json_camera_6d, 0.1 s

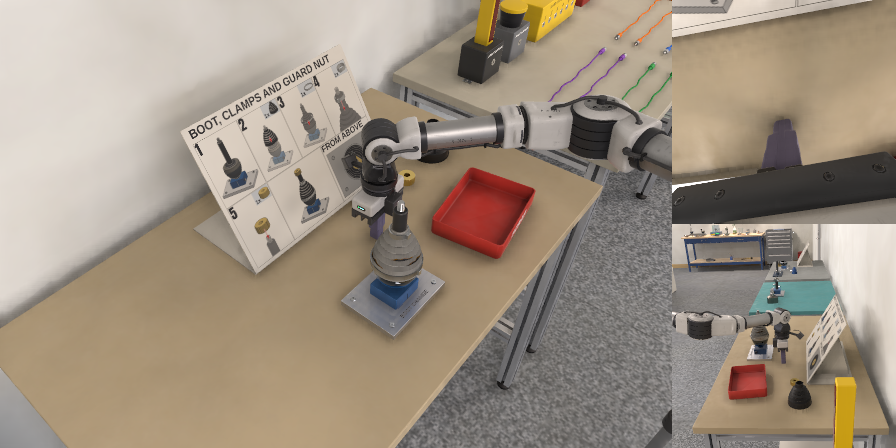R 82 16 1165, 2 72 70, 60 -56 56, 0. Base. Camera 1674, -2 -72 -69
{"arm": {"position": [0.082, 0.016, 1.165], "rotation": [-0.797, -0.411, 0.443, 0.603, -0.565, 0.563], "gripper": 0.000}, "base": [0.000, 0.000, 0.000]}

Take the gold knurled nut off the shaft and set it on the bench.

{"arm": {"position": [0.086, -0.007, 1.150], "rotation": [-0.752, -0.495, 0.434, 0.658, -0.533, 0.532], "gripper": 0.040}, "base": [0.000, 0.000, 0.000]}
